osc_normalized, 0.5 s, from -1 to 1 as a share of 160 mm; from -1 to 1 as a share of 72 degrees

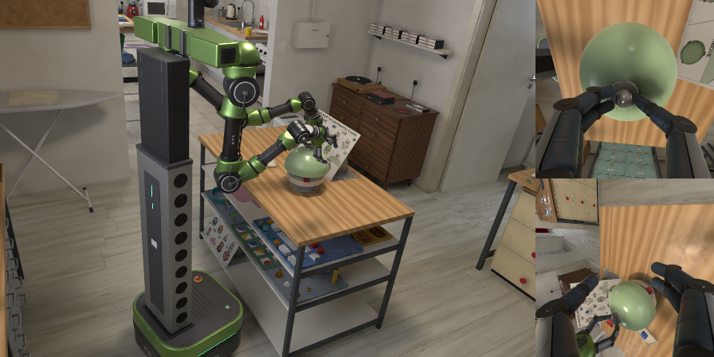R 499 -361 328, 62 -12 -78, -78 0 -62, 72, tips 0 -45 146, 12 44 147, -12 44 147. L 658 -114 244, -7 2 -100, 95 -30 -7, 26, tips 0 22 145, 12 -21 146, -12 -21 146. Base. Camera -928 -1407 1093, 63 62 -47, 73 -68 9

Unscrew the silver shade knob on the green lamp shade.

[0.000, 0.000, 0.000, 0.000, 0.000, 0.000, -0.14, 0.000, 0.000, 0.000, 0.000, 0.000, 0.000, 0.000, 0.000, 0.000, -0.001, 0.003, -0.006, 0.001, 0.000, 0.010, 0.73, 0.000, -0.030, 0.000, 0.000, 0.029, 0.000, 0.000, 0.028, 0.001, 0.000, 0.000, 0.000]
